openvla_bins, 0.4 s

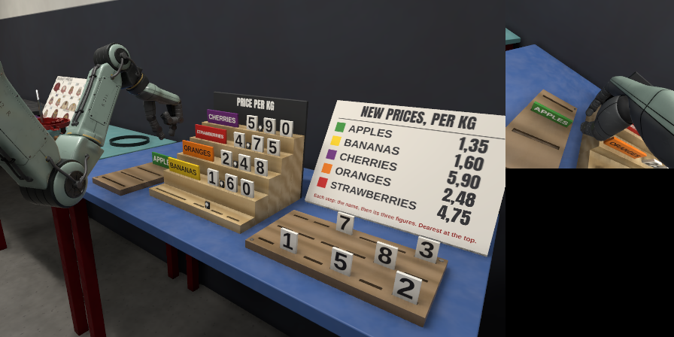R -266 -112 1020, 8 91 40, 69 -34 64, 6, tips 19 38 149, 21 74 150, 8 52 89, -13 48 79. Base. Camera 369, 2 -95 -31

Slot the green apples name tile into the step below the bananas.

103 158 182 129 127 126 13 128 128 128 128 128 128 128 128 128 128 128 128 128 128 128
